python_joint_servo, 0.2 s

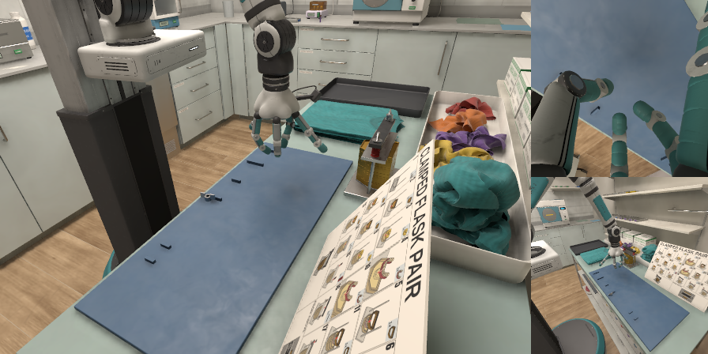R joints 12 35 117 1 28 95, 512 -93 129, 1 0 -100, -31 -95 -1, 33, tips 0 -24 147, 109 -35 133, 15 20 147, -15 20 147, -113 -37 129. Torso joints 730. Base. Camera 739 -759 496, -31 78 -54, 94 35 -4
arm.servo_j([0.207, 0.608, 2.045, 0.012, 0.480, 1.664])
arm.gripper.move(0.033)
arm.move_thumb(0.000, -0.024, 0.147)
arm.move_index(0.109, -0.035, 0.133)
arm.move_middle(0.015, 0.020, 0.147)
arm.move_ring(-0.015, 0.020, 0.147)
arm.move_little(-0.113, -0.037, 0.129)
torso.move(0.730)
base.move(0.000, 0.000, 0.000)

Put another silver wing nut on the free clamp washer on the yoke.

arm.servo_j([0.311, 0.602, 2.148, 0.002, 0.392, 1.468])
arm.move_index(0.113, -0.036, 0.129)
arm.move_ring(-0.014, 0.019, 0.147)
arm.move_little(-0.112, -0.036, 0.129)
